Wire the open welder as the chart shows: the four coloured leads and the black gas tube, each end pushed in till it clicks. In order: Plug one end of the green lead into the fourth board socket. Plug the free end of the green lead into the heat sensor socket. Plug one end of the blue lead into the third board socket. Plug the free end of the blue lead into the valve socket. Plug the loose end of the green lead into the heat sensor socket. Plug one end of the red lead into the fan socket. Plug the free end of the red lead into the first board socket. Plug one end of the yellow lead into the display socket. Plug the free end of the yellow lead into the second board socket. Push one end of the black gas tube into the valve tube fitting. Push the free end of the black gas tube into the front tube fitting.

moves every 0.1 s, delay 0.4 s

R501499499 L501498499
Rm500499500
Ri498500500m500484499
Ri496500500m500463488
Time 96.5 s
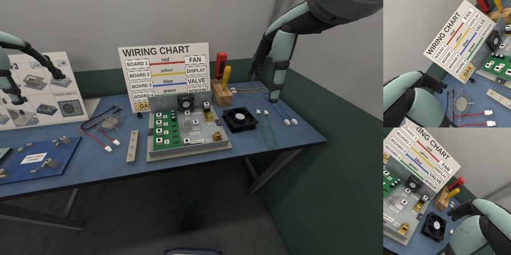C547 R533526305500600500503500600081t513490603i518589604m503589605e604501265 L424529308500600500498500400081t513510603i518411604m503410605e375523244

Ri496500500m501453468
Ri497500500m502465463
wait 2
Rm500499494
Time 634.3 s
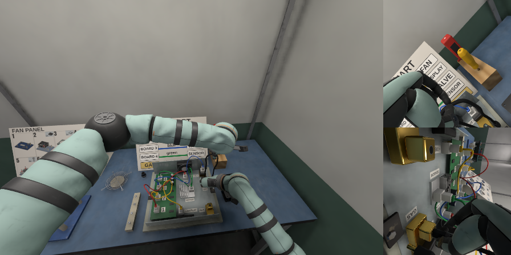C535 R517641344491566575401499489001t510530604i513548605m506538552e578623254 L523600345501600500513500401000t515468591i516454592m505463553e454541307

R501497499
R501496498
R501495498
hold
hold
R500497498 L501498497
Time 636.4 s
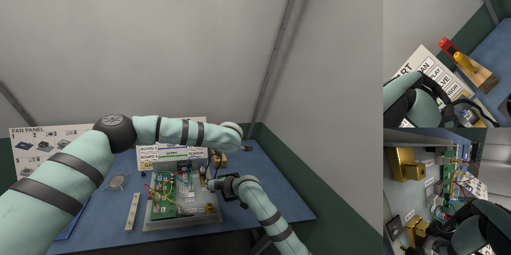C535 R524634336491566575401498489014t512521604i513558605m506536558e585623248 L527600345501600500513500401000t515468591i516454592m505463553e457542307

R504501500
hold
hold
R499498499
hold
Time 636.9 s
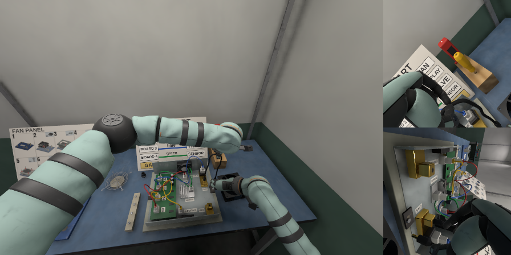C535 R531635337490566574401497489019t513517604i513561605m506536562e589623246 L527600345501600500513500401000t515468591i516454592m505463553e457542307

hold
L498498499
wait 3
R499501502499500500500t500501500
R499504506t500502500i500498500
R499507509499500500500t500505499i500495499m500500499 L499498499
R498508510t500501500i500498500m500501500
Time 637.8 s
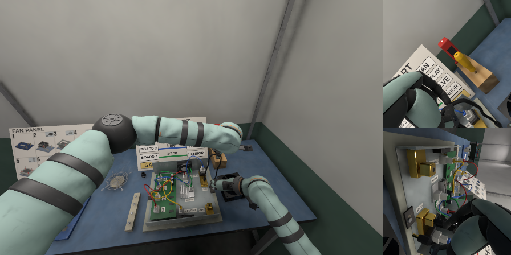C535 R531635337490566574401497489019t513517604i513561605m506536562e589623246 L527600345501600500513500401000t515468591i516454592m505463553e457542307

R498508509t500504500i500496500
R499507507t501510498i502490498m500500498
R499505505t500499500i500499500m499500500
R499503503t500497501i500503501
R499500501m500500501
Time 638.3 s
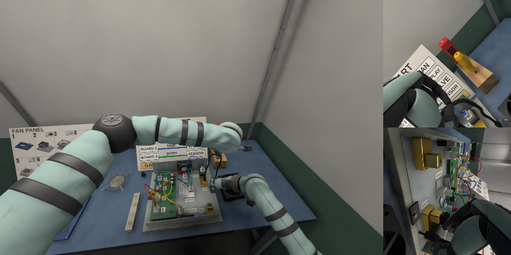C535 R530639342490567573401496489015t513520604i513558605m506537562e587622250 L527600345501600500513500401000t515468591i516454592m505463553e457542307

R499499500t500498501
Rt500502500i500497500
Rt500506500i500494500
Rt500506500
Rt500505500i500494500
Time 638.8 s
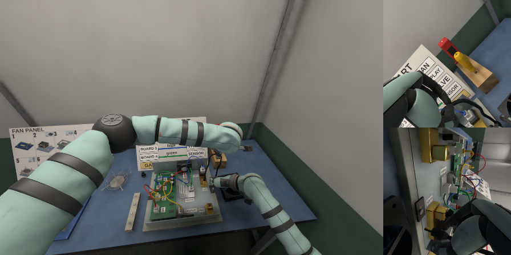C535 R530642344490567573401497489014t513520605i513558606m505537562e586622251 L527600345501600500513500401000t515468591i516454592m505463553e457542307

Rt500505500i500494500
Rt500504500i501494500
Rt500501499i500497499
Rt501510496i502488495m500500499
Rt502520491i504480490m500500497
Rt503527488i505475487
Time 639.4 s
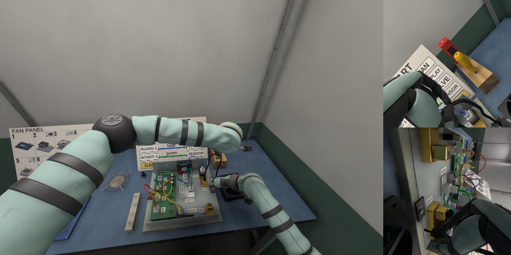C535 R530642344490567573401496489004t513527605i513550606m505537562e586622251 L527600345501600500513500401000t515468591i516454592m505463553e457542307

Ri505477488m500500497
Rt502521492i504481491m500500497
R499497497t501513496i502488495 L498498498500505500500
R498496492t501510497i502490497m500500497 L497497495500516500500
R497495488i502490496 L496497493500525500500
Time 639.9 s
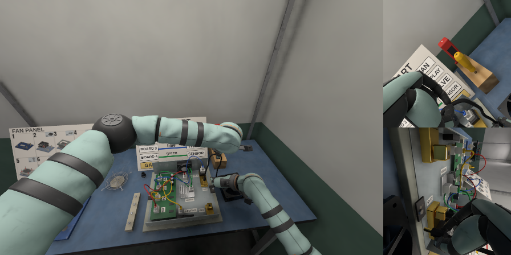C535 R530642344490567573401496489000t513529604i514546605m505537559e586622251 L527600345501600500513500401000t515468591i516454592m505463553e457542307

R497494484m500500498 L495497491500528500500
R497493481m500500498e501504488 L494497490500529500500
R497493480e500504487 L494498490500529500500
R496493480m500501498e501503488 L495498490500528500500
R495493480e500502488 L495497491499528500500
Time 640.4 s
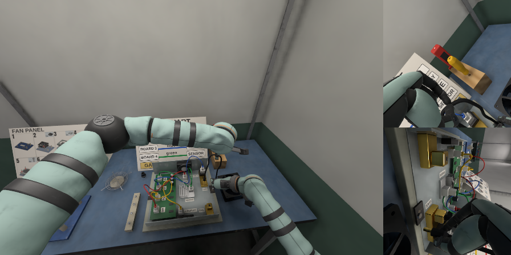C535 R530640340490567573401496490001t513529604i514547605m506537555e587623248 L526600343500600500486500401000t515468591i516454592m505463553e447545308

R494493481e499502489 L494498491499529500500
R492493481e498503490 L494498491500529500500
R491493481e497503490 L494498491500529499500
R491493482e496503491 L494498491499529500500
R492494484e496502492 L494498492500527500500
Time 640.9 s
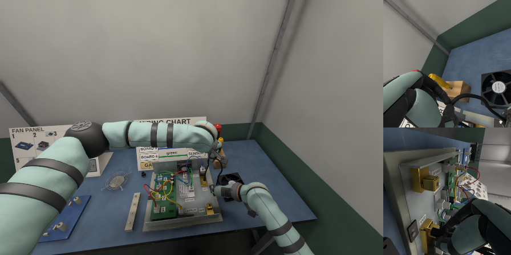C535 R528637330490567573401497490001t513529604i514547605m506538553e588625240 L523599338500600500436500423000t515468591i516454592m505463553e434550308

R492496485e495502492 L495498492500524500500
R492497486e495502492 L495498493500520500500
R493498487e496502493 L496498494500514500500
R494498489e496502495 L497498494500510500500
R495498491e496501496 L497498494500507500500
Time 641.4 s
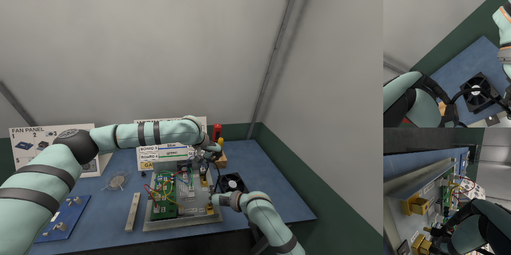C535 R524634321490567573401497490001t513529604i514547605m506538553e586626233 L521598334500600500406500467000t515468591i516454592m505463553e428555307

R496498494499500500500e497500498 L498498496500504500500
R498498497e499500500
hold
hold
hold
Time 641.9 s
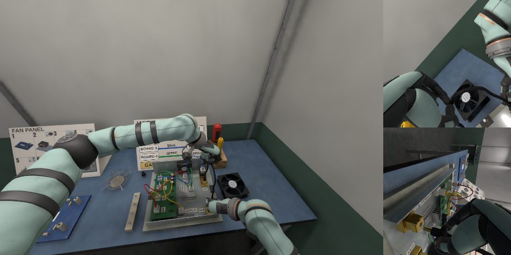C535 R521634315490567573401497490001t514529604i514547605m506538553e584627230 L519598331500600500401500488000t515468591i516454591m505463553e427557306

R499500499500499498500 L499498498
R498502500500500496500
R498503501500500496500
R499502500500500497500
R499502499
R499501499
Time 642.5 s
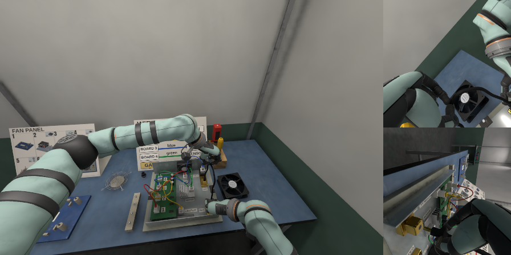C535 R520635315491568573401499489001t513529604i514547605m506538553e583627230 L519598331500600500401500489000t515468591i516454592m505463553e427557306

R500500499
hold
hold
hold
hold
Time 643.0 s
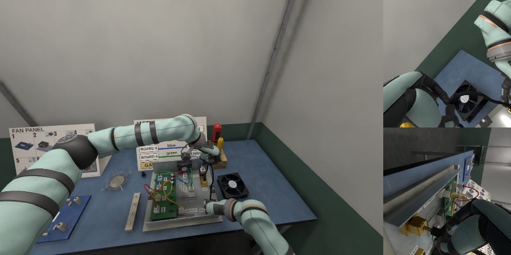C535 R520636315494568573401502489001t513529604i514547605m506538553e583628231 L519598331500600500401500489000t515468591i516454592m505463553e427557306

R498499500 L500499498
R497499501
L500500497
R499499499 L500500497
R500500499 L500500498
L500500498
R500500499t502511496 L500500498
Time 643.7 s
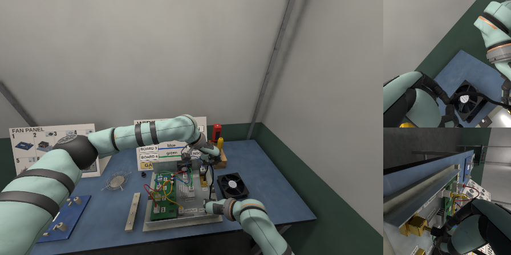C535 R519637316494569573401502489001t513529604i514547605m506538553e583628232 L519599331500600500401500489000t515468591i516454592m505463553e427557306

Rt502514495i502488495 L500500499
Rt502516494i502485494
R499500500t503518493i503483492 L499499499
Rt503520492i504481491
R500500499t504522490i505478489
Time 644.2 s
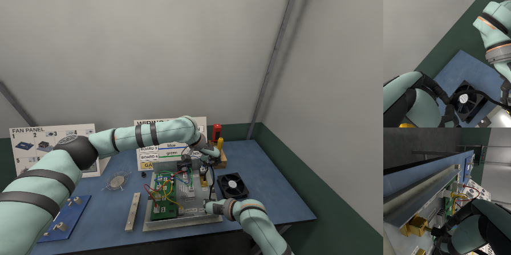C535 R519637316494568573401502489001t513529604i514547605m506538553e583628232 L519600331500600500401500489000t515468591i516454592m505463553e427558307

Rt504523489i505478488
Rt501512495i502488494
R501498498t501513494i503486493
Rt499496502i499505502m500499510 L500499498
R501499498t500499502i499502502
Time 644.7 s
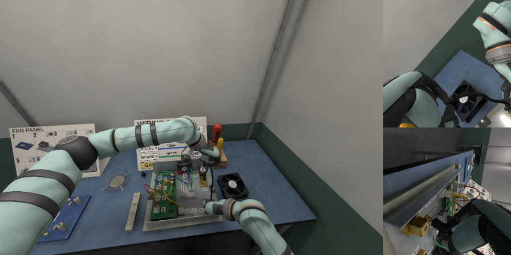C535 R519638316494569573401502489000t514535602i514541603m506538553e583628231 L519600331500600500401500489000t515468591i516454592m505463553e427558306

Rt500500502 L500500499
R500500499t500503501i500498501
Rt500504500i500497500 L499500499
R500500499t501510496i501490496m500500499
Rt503519492i504480491m500500497
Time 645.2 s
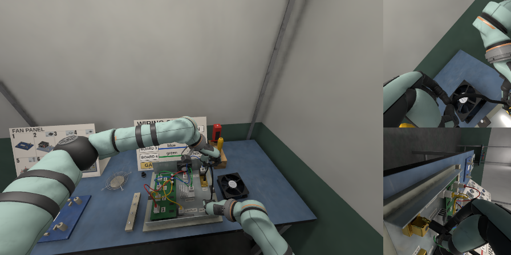C535 R520638316494568573401502489000t512533604i514545605m506537562e583628231 L519600331500600500401500489000t515468591i516454592m505463553e427558306

Rt502513495i503487494
Ri502488495m500500497
Rm500500497
Rt502513495i502487494
Rt502513495i500486494m500500497 L500499498
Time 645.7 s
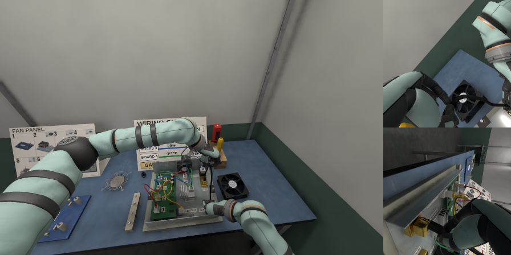C535 R520638316494568573401502489000t512536604i514542605m506537560e583628231 L519601331500600500401500489000t515468591i516454592m505463553e427558306

Rt502514495
Rt503514494m500500498
Rt503515494i502485493m500500498
Rm500500498
R499496499t503516493i502484492m500500498 L499498500
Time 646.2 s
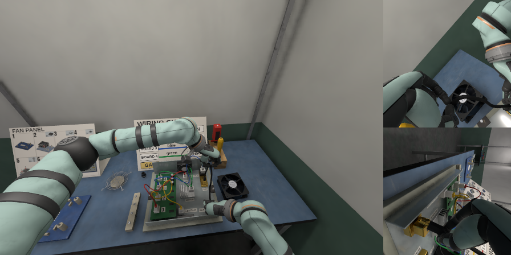C535 R520638316494568573401502489000t512536604i516542605m506537556e583627231 L519601330500600500401500489000t515468591i516454592m505463553e427558306

R499492500i503483492m500501498 L499497500
R499489504t504517493 L500496500
R498489511500500501500i503483492e496500514 L500495500
R498493515501500502500t504518492i503481491 L499496501
R498499516t505521490i504479489 L499496501
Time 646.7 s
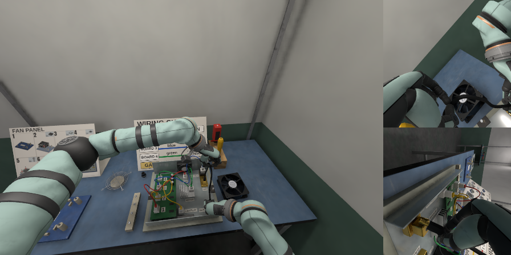C535 R520637316494568573401502489000t510536604i514542605m506537553e583627231 L519600331500600500401500489000t515468591i516454592m505463553e427558306

R499504514501500501500t505523489i504477487 L500496500
R500506509t506525487i505475485
R500505504t506522489i504479488m500500501
R499501501501500500500t506507496i501494496m500499504
R499499499t505491501i498511501m500498508
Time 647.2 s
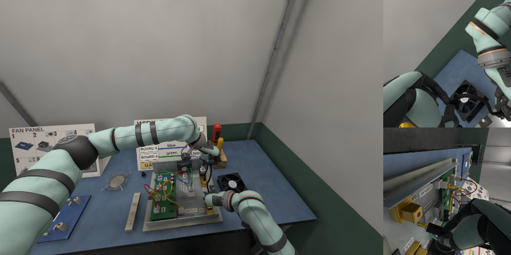C535 R519635323492568573401500489000t509537604i514541605m506538552e582627238 L519599331500600500401500489000t515468591i516454592m505463553e427557306

Rt505485501i498517501m500500507
Rt504485502i498516501m500500506 L499498499
Rt501491501
Ri499503500
hold
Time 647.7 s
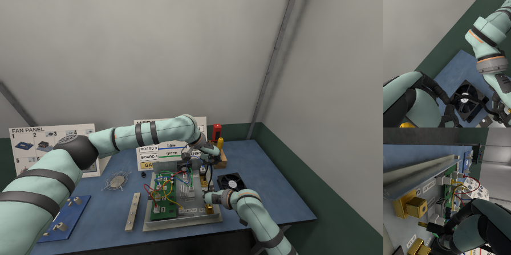C535 R519637325492567574401500489000t511531603i514548605m506536559e582627238 L519599331500600500401500489000t515468591i516454592m505463553e427557306

R500498496t500495500i500505500
R501498492
R501498489
R501498489
R501499491
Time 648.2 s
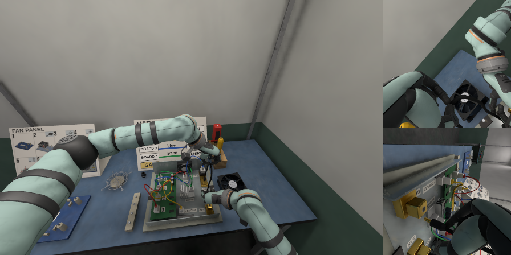C535 R519637324492567574401500489013t513521604i512558605m506537562e582627238 L519599331500600500401500489000t515468591i516454592m505463553e427557306

hold
hold
hold
R500498499
hold
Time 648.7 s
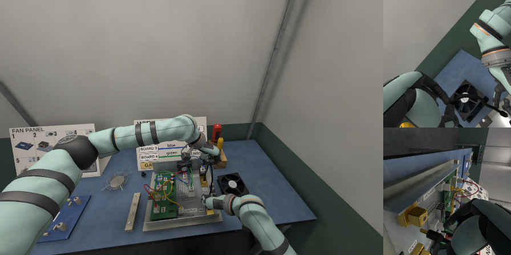C535 R519637320492567574401500489019t512518604i513562605m506537562e583627234 L519599332500600500401500489000t515468591i516454592m505463553e427557306

hold
R503500498i500499500e500500498
R507501497t500504500i500497500e502500495
R507501497t501512498i501490499m500500498
R505501497t500503500i500498500m499500500
R503500497t500497500i500502500
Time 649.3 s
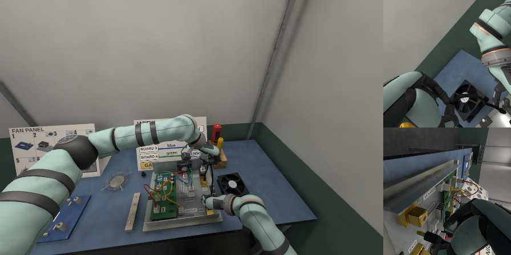C535 R520637320492567574401500489019t512518604i513562605m506537562e583627234 L519599332500600500401500489000t515468591i516454592m505463553e427557306

Rm500500501
hold
hold
R499498501t500501500i500499500
R498498503t500505500i500497500
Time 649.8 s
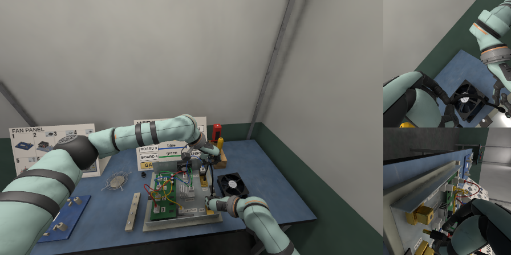C535 R523638319492567574401500489014t513521604i513558605m505537562e585627232 L519599332500600500401500489000t515468591i516454592m505463553e427557306

Rt500502500i500499500
Rt500505499i500496499
R500498499t501513497i501487497m500500498
Rt500501500i500499500m499500500
Rt501507499i501494499m500500499
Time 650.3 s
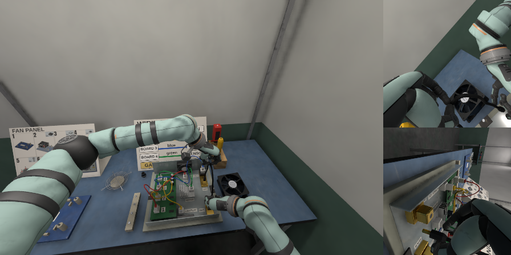C535 R522638320492567574401500489014t513521604i513558605m505537562e585627233 L519599332500600500401500489000t515468591i516454592m505463553e427557306

Rt500500501i500500501m500500501
Rt501511497i501489497m500500499
Rt502519492i503481492m500500497
Rt502520491i503480491
Rt502521490i503479490m500500497
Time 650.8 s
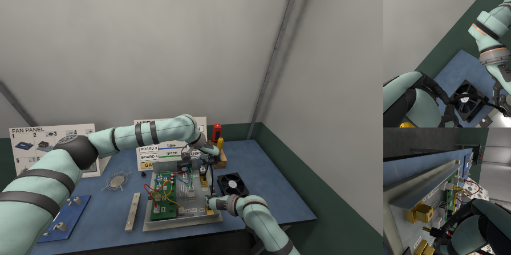C535 R522638320492567574401500489003t513528603i514552604m505537561e585627233 L519599332500600500401500489000t515468591i516454592m505463553e427557306

Rt503520491m500500497
Ri500479490
Rm500500497
hold
hold
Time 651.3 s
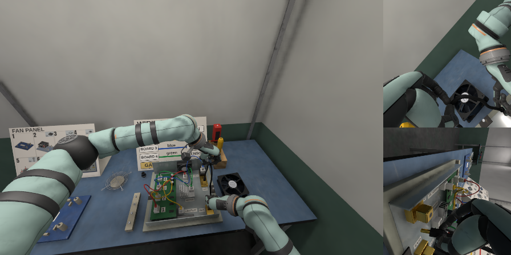C535 R522638320492567574401500489000t511531602i517550604m505537558e585627233 L519599332500600500401500489000t515468591i516454592m505463553e427557306

Rt505521491m500501498
R499497498
R499494497500500501500
R499492496500500502500
R499491494501500502500
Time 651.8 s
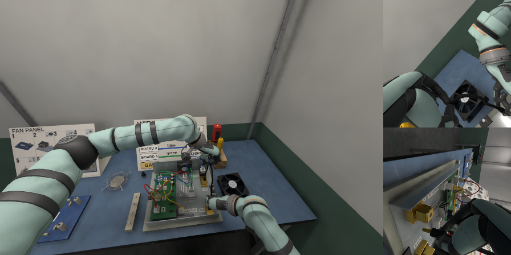C535 R522638320492567574401500489000t512531603i513550604m505537554e585627233 L519599332500600500401500489000t515468591i516454592m505463553e427557306

R498491492501500503500
R497493490501500504500
R497496490501500504500
R497499491501500504500
R498500493501500503500
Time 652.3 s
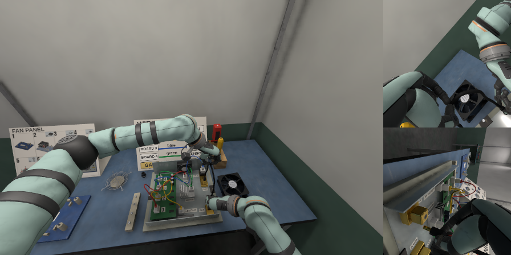C535 R522635318490566574401497489001t514530603i513550604m505538553e585627231 L519599332500600500401500489000t515468591i516454591m505463553e427557306

R499499495500500502500
R499499497t501521490
hold
hold
hold
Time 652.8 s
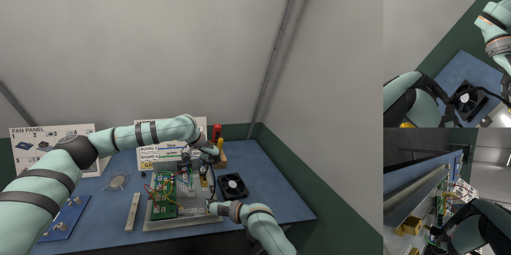C535 R521634314486565575401490489001t515530603i513550604m505538553e585627226 L519599332500600500401500489000t515468591i516454591m505463553e427557307

R500499499501500498500 L497499498
R500499500501500495500 L494499497
R499499500501500494500 L492499497
R499498500501500494500 L492499497
R499498501500500495500e494502504 L494498498
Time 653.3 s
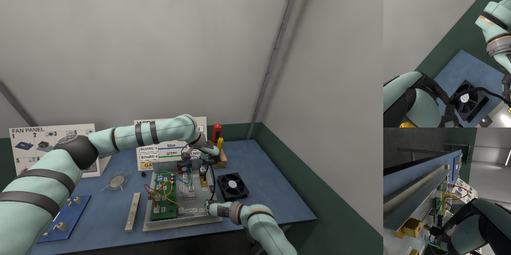C535 R521634314486565575401490489001t514531603i513550604m505538553e585627226 L519599332500600500401500489000t515468591i516454591m505463553e427557306

R499499501500500497500t500520491e494501503 L496498498
Re498500502 L498498498500501501500
R500498498500500499500
L500498498500500500500
hold
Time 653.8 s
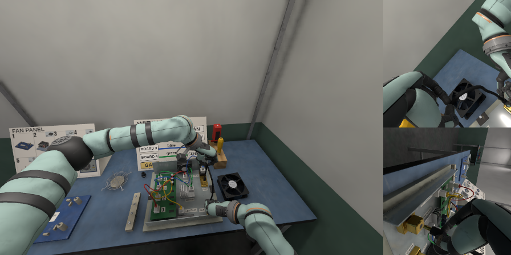C535 R521634315492565576401500489001t514531603i513550604m505538553e583628228 L515599331500600500401500489000t515468591i516454591m505463553e423558306

hold
R499499500 L500500499
R499500500 L500501499
R499500499
R500500499 L500500498
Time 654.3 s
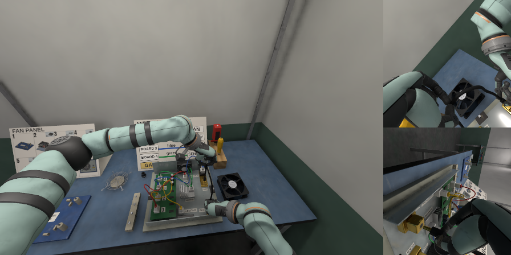C535 R521635315493565576401501489001t513531603i513550604m505538553e583628228 L515599331500600500401500489000t515468591i516454591m505463553e423557306

R500500499 L500500498
R500500499 L500500499
R500500499 L499500499
R500500499 L499500498
hold
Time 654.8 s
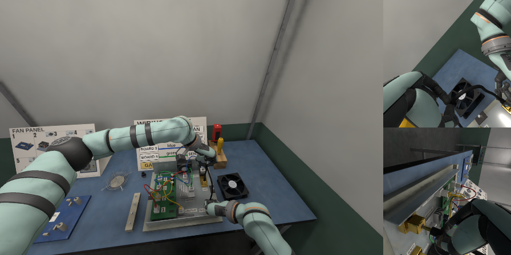C535 R520635315493565576401501489001t513531603i513550604m505538553e583628228 L515600331500600500401500489000t515468591i516454591m505463553e424558306

L500499499
hold
L500499499
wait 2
L500499499
L500500499
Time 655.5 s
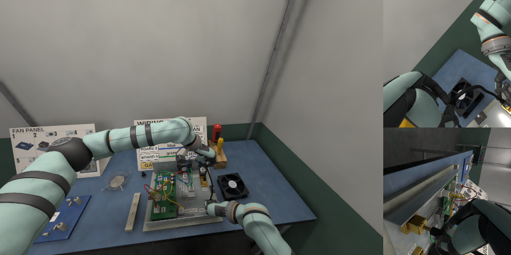C535 R520636315493565576401501489001t513531603i513550604m505538553e583628228 L515600331500600500401500489000t515468591i516454591m505463553e424558306

hold
L500499499
hold
hold
R499499498
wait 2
R499499499 L499499499
L499500499
R500500499 L500500499
